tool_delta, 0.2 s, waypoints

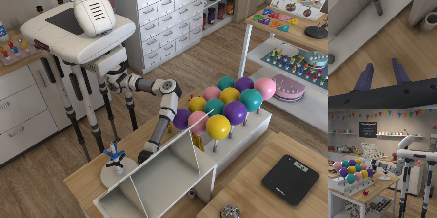R -36 1202 764, 39 90 21, 28 10 -96, 43. Base. Camera 2004, -3 70 72, 100 5 0

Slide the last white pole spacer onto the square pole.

R513547504503509488500 B500500500
